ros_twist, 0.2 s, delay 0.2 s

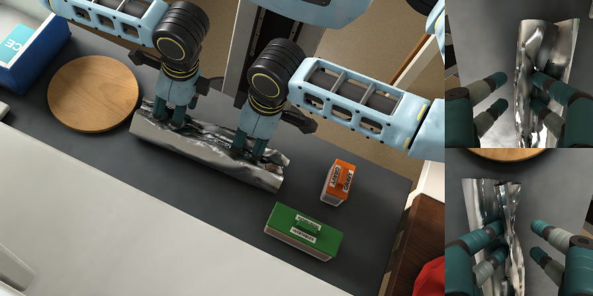R 311 -74 58, 0 0 -100, -100 -4 0, 26, tips 19 -21 131, 19 21 131, -19 21 131, -19 -21 131. L 303 75 59, 0 0 -100, 100 4 0, 27, tips 18 22 131, 19 -21 131, -19 -21 131, -19 21 131. Base. Camera 721 120 834, -43 -10 -90, -42 90 11

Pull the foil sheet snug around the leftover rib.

right_twist: {linear: {x: -0.002, y: -0.003, z: 0.051}, angular: {x: 0.00, y: 0.00, z: 0.00}}
right_gripper: {position: 0.026}
right_thumb: {thumb_x: 0.000, thumb_y: 0.000, thumb_z: 0.000}
right_index: {index_x: 0.000, index_y: 0.000, index_z: 0.000}
right_middle: {middle_x: 0.000, middle_y: 0.000, middle_z: 0.000}
right_ring: {ring_x: 0.000, ring_y: 0.000, ring_z: 0.000}
left_twist: {linear: {x: -0.002, y: -0.002, z: 0.049}, angular: {x: 0.00, y: 0.00, z: 0.00}}
left_gripper: {position: 0.026}
left_thumb: {thumb_x: 0.000, thumb_y: 0.000, thumb_z: 0.000}
left_index: {index_x: 0.000, index_y: 0.000, index_z: 0.000}
left_middle: {middle_x: 0.000, middle_y: 0.000, middle_z: 0.000}
left_ring: {ring_x: 0.000, ring_y: 0.000, ring_z: 0.000}
cmd_vel: {linear: {x: 0.000, y: 0.000}, angular: {z: 0.00}}
